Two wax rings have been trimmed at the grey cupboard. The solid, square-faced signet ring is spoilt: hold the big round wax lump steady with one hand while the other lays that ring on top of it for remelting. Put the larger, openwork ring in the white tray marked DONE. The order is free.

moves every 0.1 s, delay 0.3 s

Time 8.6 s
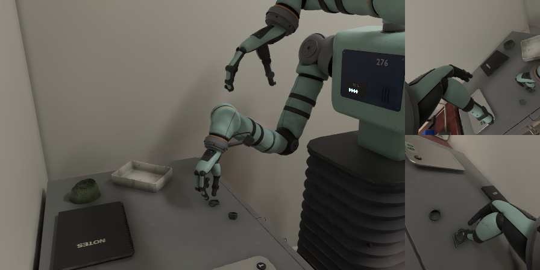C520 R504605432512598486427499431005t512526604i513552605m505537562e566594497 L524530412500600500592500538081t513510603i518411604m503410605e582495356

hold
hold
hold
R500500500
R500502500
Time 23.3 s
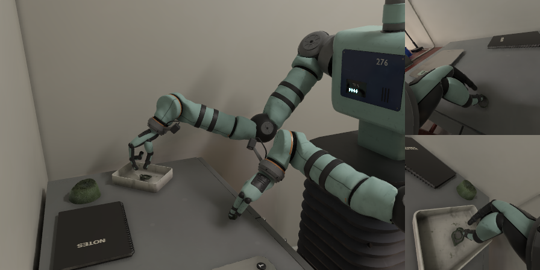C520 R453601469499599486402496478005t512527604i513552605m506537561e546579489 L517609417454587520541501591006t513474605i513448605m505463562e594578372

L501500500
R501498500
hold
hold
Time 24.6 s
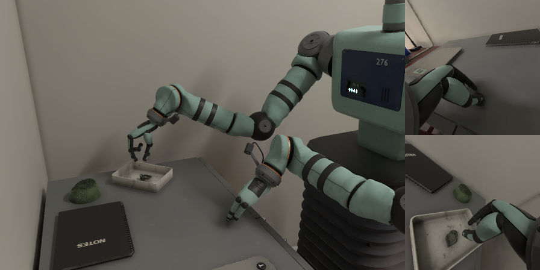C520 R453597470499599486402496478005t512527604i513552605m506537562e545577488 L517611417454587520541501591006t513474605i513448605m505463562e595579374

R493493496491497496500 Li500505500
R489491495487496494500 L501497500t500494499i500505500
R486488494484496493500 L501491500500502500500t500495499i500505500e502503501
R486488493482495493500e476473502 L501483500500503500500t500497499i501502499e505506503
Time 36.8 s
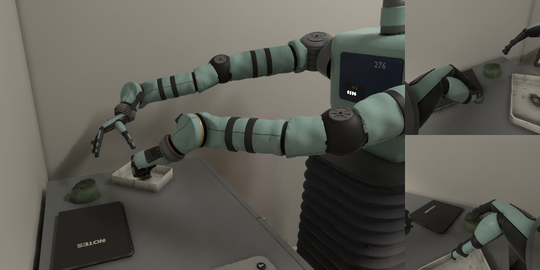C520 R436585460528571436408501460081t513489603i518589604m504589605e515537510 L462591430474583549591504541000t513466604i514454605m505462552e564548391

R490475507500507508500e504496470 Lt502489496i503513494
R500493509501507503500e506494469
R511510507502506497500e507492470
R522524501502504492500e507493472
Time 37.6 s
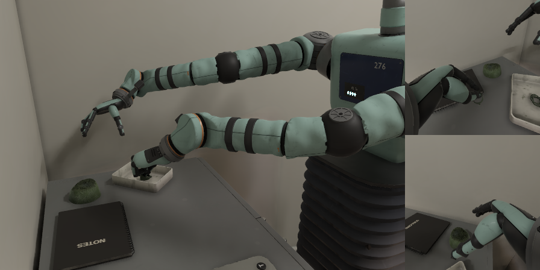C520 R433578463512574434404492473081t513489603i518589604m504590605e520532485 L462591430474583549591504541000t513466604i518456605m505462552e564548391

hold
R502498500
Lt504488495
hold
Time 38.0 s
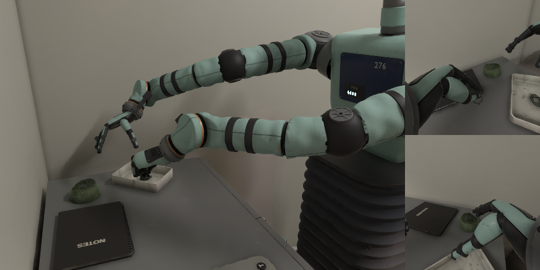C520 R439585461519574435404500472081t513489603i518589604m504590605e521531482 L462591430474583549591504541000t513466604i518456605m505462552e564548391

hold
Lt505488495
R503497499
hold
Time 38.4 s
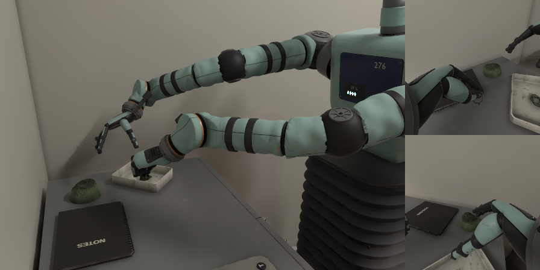C520 R439585461519574436404500472081t513489603i518589604m504590605e521531482 L462591430474583549591504541000t513466604i518455605m505462552e564548391

hold
hold
hold
hold
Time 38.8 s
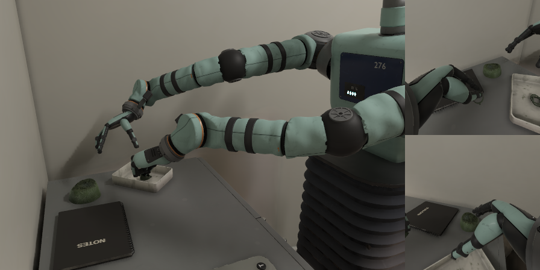C520 R440585461519574436404500472081t513489603i518589604m504590605e521530482 L462591430474583549591504541000t514466604i518455605m505462552e564548391

Le498493501
Le496487499
Le495486499
Le496486500
R502498500 Le496487502
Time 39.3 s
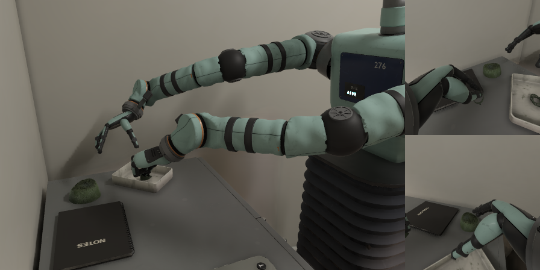C520 R440585461519574436404500472081t513489603i518589604m504590605e521530482 L462591430474583549591505541000t514466604i518455605m505462552e563545390

hold
hold
hold
hold
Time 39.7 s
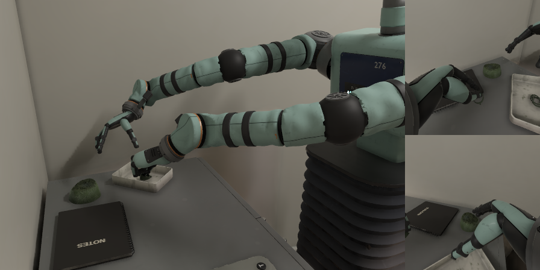C520 R440585461519574436404500472081t513489603i518589604m504590605e521530482 L461590430473583549591505541000t514466604i518455605m505462552e562540390

R502497500
R502496500e498502498 L503497499e498502497
Re498503495 Le497504493
Re498505493 Le496506492
R502496499e498505492 L502496499e496506491
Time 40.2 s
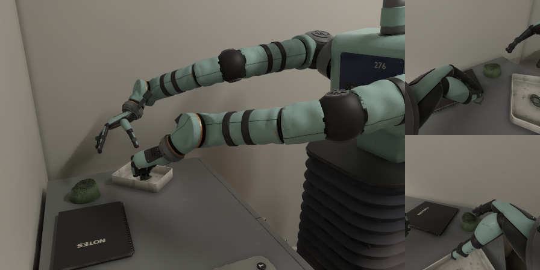C520 R440584462519574436404500472081t513489603i518589604m504590605e521530481 L462590430474583549591505541000t514466604i518455605m505462552e562540389

Re497506491 Le495508489
R502496500e496507490 L502496500t505487495i498512495e494509488
Re496509490 Le493511488
Re496509490 L502496500e493512488
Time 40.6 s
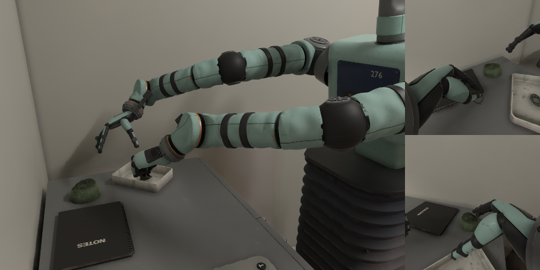C520 R440584461519574436404500472081t513489603i518589604m504590605e520532477 L462590430474583549591505541000t514466604i518455605m505462552e560543384

Re496509490 Li501510496e493512488
Re496510490 Le493513489
Re496511491 Lt500488495e493513490
Re495511492 Le492512491
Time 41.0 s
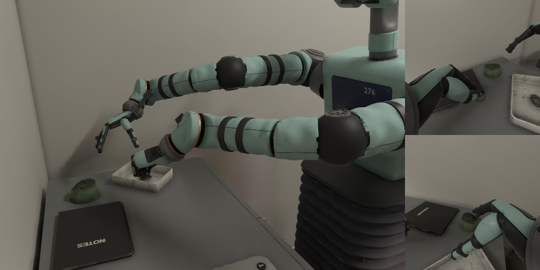C520 R440584461519574436404500472081t513489603i518589604m504590605e519535471 L462590430474583549591504541000t518466604i514455605m505462552e557548377

Re495512492 L502498500e492513491
R502498500e495512493 Lt498489496i502511496e492513492
Re496511495 Le493512494
R502498500e496510496 L502499500e494511496
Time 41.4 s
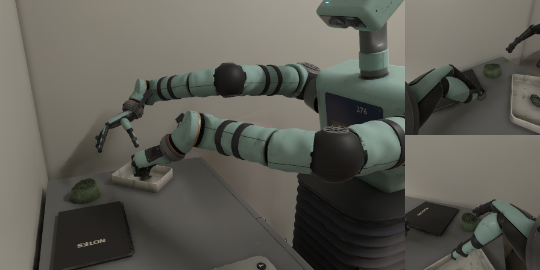C520 R440584461518574436404500472081t513489603i518589604m504590605e518539466 L462590430473583549591505541000t518465604i514455605m505462552e554553372

R502499500e496509498 Le495509497
Re496508499 Le496508498
R501500500 L501499500
Lt497489496i502512495
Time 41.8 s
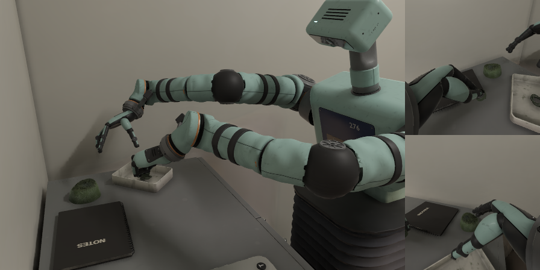C520 R440584461519574436404500472081t513489603i518589604m504590605e517542463 L462590430474583549591505541000t517465604i514454605m505462552e552557369

hold
hold
hold
hold
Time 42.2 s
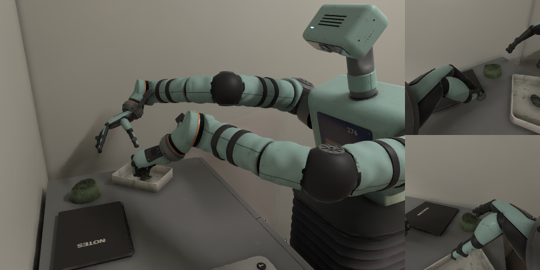C520 R440584461519574436404500472081t513489603i518589604m504590605e517543463 L462590430474583549591505541000t516465604i514454605m505462552e552558369

hold
hold
R502498500
hold
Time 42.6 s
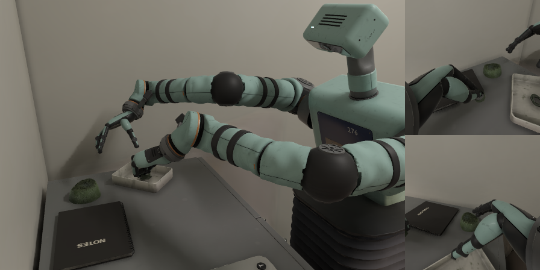C520 R440585461519574436404500472081t513489603i518589604m504590605e517543463 L462590430474583549591505541000t516465604i514454605m505462552e552558369

hold
hold
hold
Lt497489495i502513494
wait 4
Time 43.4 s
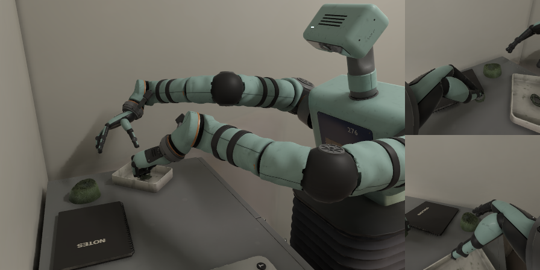C520 R440584461519574436404500472081t513489603i518589604m504590605e517543463 L462590430474583549591505541000t515466604i514455605m505462552e552558369

hold
hold
hold
hold
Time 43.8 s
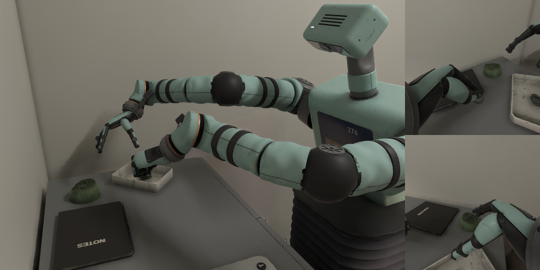C520 R440584461519574436404500472081t513489603i518589604m504590605e517543463 L462590430474583549591504541000t513466604i514455605m505462552e552558369

hold
hold
hold
hold
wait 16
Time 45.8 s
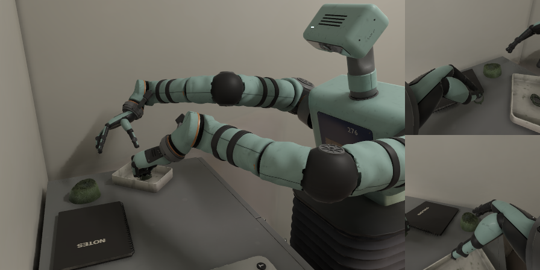C520 R440585461519574436404500472081t513489603i518589604m504590605e517543463 L462590430474583549591504541000t513466604i514455605m505462552e552558369

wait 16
R497500499500501500500
R490502498500502500500
R480506498500503500500
R472509497500504500500
R469509496500505500500
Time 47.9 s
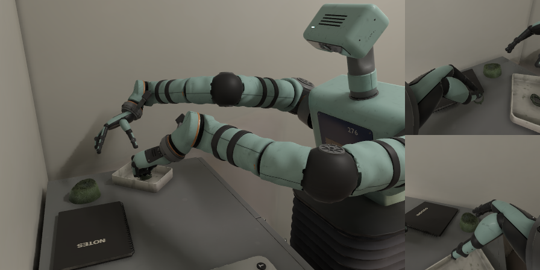C520 R437585461518574435404500473081t513489603i518589604m504590605e516544464 L462590430474583549591505541000t513466604i514455605m505462552e552558369

R470509496500506501500
R478506497500505501500
R487503498500503501500
L502498500
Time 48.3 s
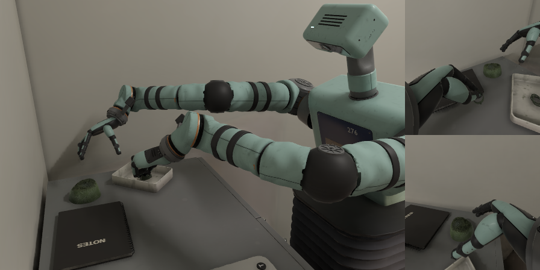C520 R424590459515574435402501479081t513489603i518589604m504589605e509551473 L462590430474583549591504541000t513466604i514455605m505462552e552558369

hold
R502498500500501501500
hold
hold
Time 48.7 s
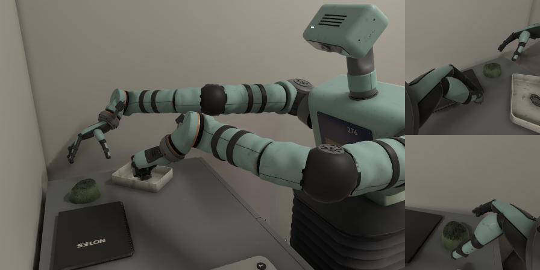C520 R420591458513574434402501481081t513489603i518589604m504589605e508553476 L462590430474583549591505541000t513466604i514455605m505462552e552558369

R502496500e497503501 L502497500e498503500
Re497504499 Le497505499
R502497500e496506497 L501497499t500488496e496507498
Re496507495 Le495508497
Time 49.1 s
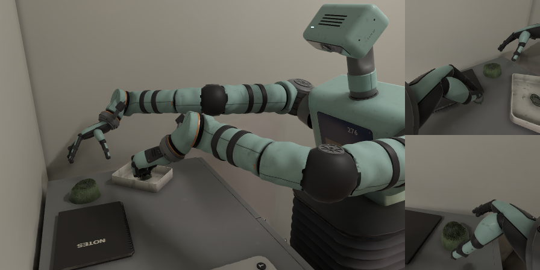C520 R420591459512574434402500482081t513489603i518589604m504589605e508553475 L462590430474583549591505541000t513466604i514455605m505462552e551558368

Re495510493 L502497500e493511496
R502496500e495511492 Le492513495
Re494513492 Le492514495
Re494513492 Le491514496
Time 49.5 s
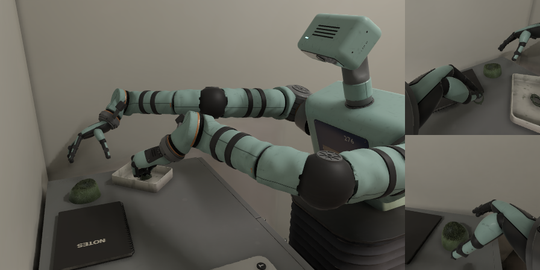C520 R420591459512574434402500482081t513489603i518589604m504589605e507555472 L462590430474583550591504541000t513466604i514455605m505462552e549561367

Re494513493 Le491514496
R502497500e494514495 L502497500e492514497
R502498499e495512497 L502498500e493513498
R502498500e495511498 L502498500e494511499
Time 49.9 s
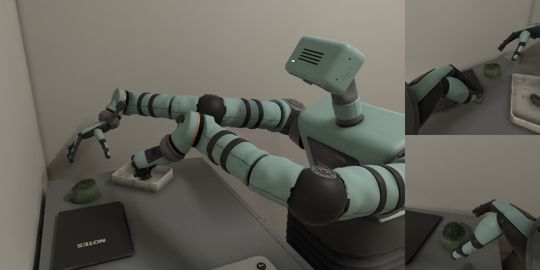C520 R420591459512574434402500482081t513489603i518589604m504589605e505560467 L462590430474583550591504541000t513466604i514455605m505462552e546567364

R502500500e495510500 L501499500e495509500
Re496507501 L501500500e497507500
hold
L502499500
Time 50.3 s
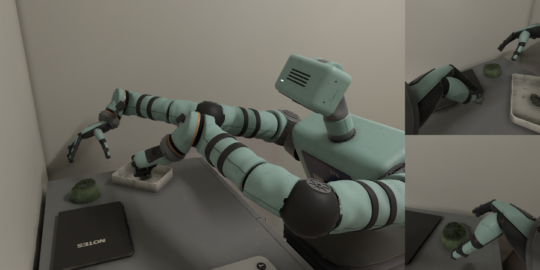C520 R419591458512574434402500482081t513489603i518589604m504589605e504564464 L462590430474583550591504541000t513466604i514455605m505462552e544571363

hold
hold
hold
hold
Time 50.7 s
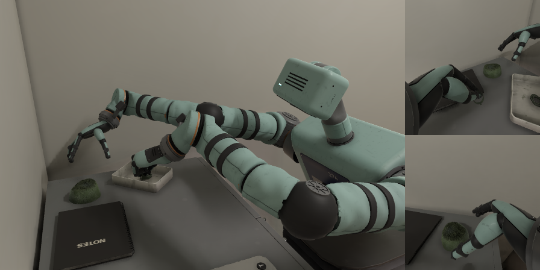C520 R420591459512574434402500482081t513489603i518589604m504589605e504564464 L462590430474583549591505541000t513466604i514455605m505462552e543571363

R502498500
R502498500 Lt501487495i502511495
hold
hold
hold
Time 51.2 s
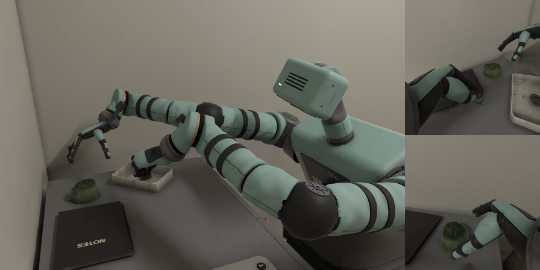C520 R420591459512574434402500482081t513489603i518589604m504589605e504564464 L462590430474583549591505541000t513466604i514455605m505462552e543571363

hold
hold
hold
hold
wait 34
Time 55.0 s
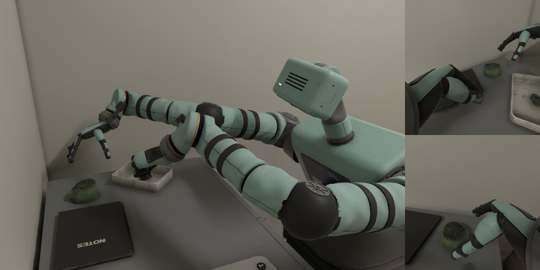C520 R419591458512574434402500482081t513489603i518589604m504589605e504564464 L462590430474583550591504541000t513466604i514455605m505462552e543571363

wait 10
Lt502488495
hold
R500501497
R496506493
R495511490
R496515486
R500518485
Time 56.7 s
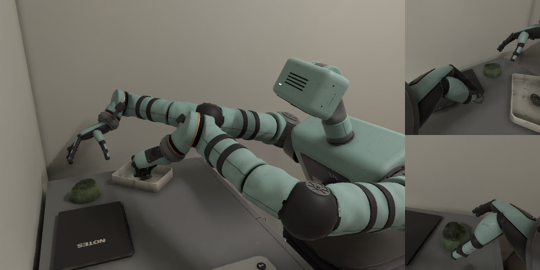C520 R418593457512574434402500482081t513489603i518589604m504589605e504565465 L462590430474583549591504541000t514466604i514455605m505462552e543571363

R503517486
R504516486
R504517487
R504515487
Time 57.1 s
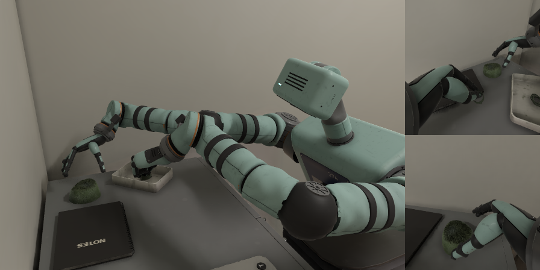C520 R417601451512574434402500482081t513489603i518589604m504589605e504570462 L462590430474583550591504541000t514466604i514455605m505462552e543571363

R503512490
R503508493
hold
hold
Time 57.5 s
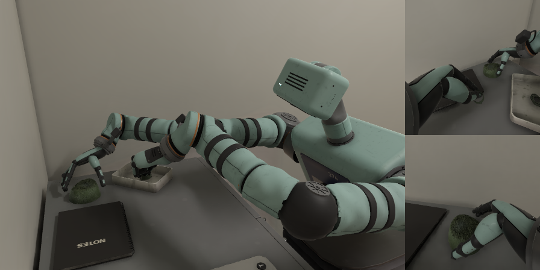C520 R418608445512574434402500482081t513489603i518589604m504589605e506574458 L462590430474583550591504541000t514466604i514455605m505462552e543571363

hold
hold
hold
R501498501
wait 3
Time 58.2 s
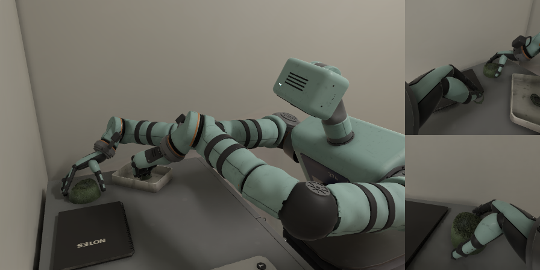C520 R418609445512574434402500482081t513489603i518589604m504589605e506574458 L462590430474583550591504541000t514466604i514455605m505462552e543571363

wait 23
Rt500510501i500496501m500495500
Ri500495501m500494500
Rt500509501i500495501
Rt500502500i500495500m500494500
Ri500495500m500494500
Rm500499500
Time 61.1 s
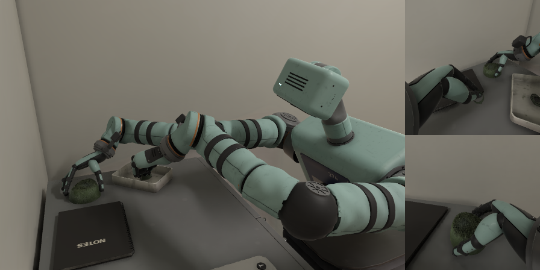C520 R418609445512574434402500482075t513497604i518584605m504585605e506574458 L462590430474583550591504541000t514466604i514455605m505462552e543571363

Ri500496500
Rt499507501i500498500m500498500 Lt500488495
Rt500513501i500495501m500495500 L499498501
Rt500518501i500492501m500493500 L494499503500500502500
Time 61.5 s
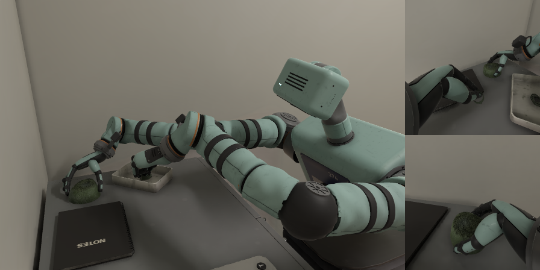C520 R418609445512574434402500482072t513497604i518580605m504583605e506574458 L462590430474583550591504541000t514466604i514455605m505462552e543571363

L492499503499499502500
Ri499491501e497521501 L496499502
R501499501e496535501
Rm500493501e496537503 L502499500500500501500
